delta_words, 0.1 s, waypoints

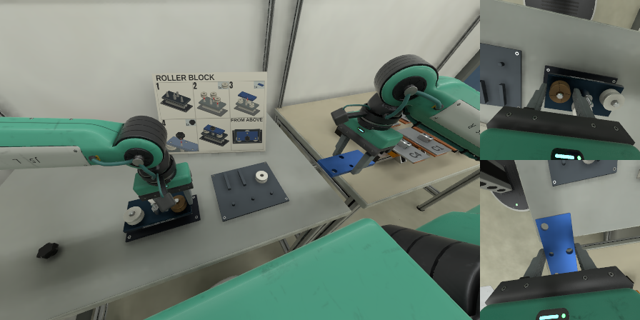R 292 317 304, 0 100 0, -31 0 95, 59. L -167 387 216, 0 100 0, -95 0 -31, 54. Base. Camera 463, 0 72 70, 100 0 0

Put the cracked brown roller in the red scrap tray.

R right 0 tipaway 0 close 10 L down 3 tipaway 0 B500500500
